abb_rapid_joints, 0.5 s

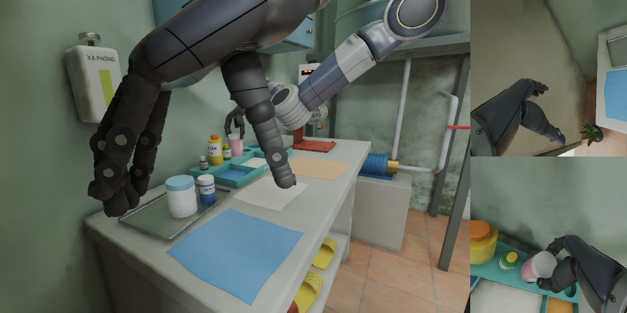R joints 25 55 59 69 -26 -69 -33, 437 -659 117, 0 0 -100, 67 -74 0, 53, tips 16 12 125, 24 81 125, 6 80 125, -10 43 56, -22 42 51. L joints 41 68 -69 110 42 -95 53, 501 142 244, 0 0 -100, -100 0 0, 96, tips 15 12 123, 21 -106 124, 4 -106 125, -13 -107 122, -28 -104 102. Torso joints 566. Base. Camera 488 307 312, -4 -96 -29, -100 6 -5
T_ROB_R: MoveAbsJ [24.7,54.8,58.9,68.9,-25.6,-69.0,-33.0], vmax, fine, tool0;
T_ROB_R: g_MoveTo 53.1;
T_ROB_R: Set_thumb [15.5,12.1,124.5];
T_ROB_R: Set_index [24.1,81.0,125.2];
T_ROB_R: Set_middle [6.1,79.6,125.1];
T_ROB_R: Set_ring [-9.8,43.1,56.2];
T_ROB_R: Set_little [-21.8,41.6,51.0];
T_ROB_L: MoveAbsJ [40.6,67.7,-69.3,110.3,42.1,-95.4,52.9], vmax, fine, tool0;
T_ROB_L: g_MoveTo 96.0;
T_ROB_L: Set_thumb [15.1,12.0,123.1];
T_ROB_L: Set_index [21.1,-105.7,124.2];
T_ROB_L: Set_middle [4.0,-106.2,125.3];
T_ROB_L: Set_ring [-12.5,-106.9,121.5];
T_ROB_L: Set_little [-28.1,-104.4,102.2];
Set_torso [566.3];
Set_base [0.0,0.0,0.0];

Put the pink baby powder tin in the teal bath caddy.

T_ROB_R: MoveAbsJ [24.7,54.7,59.0,69.0,-25.5,-69.0,-33.1], vmax, fine, tool0;
T_ROB_R: g_MoveTo 62.0;
T_ROB_R: Set_thumb [15.5,7.0,124.6];
T_ROB_R: Set_index [24.0,86.1,125.4];
T_ROB_R: Set_middle [6.0,84.5,125.3];
T_ROB_R: Set_ring [-10.0,42.6,56.0];
T_ROB_R: Set_little [-21.4,41.7,51.0];
Set_base [0.1,0.1,0.0];
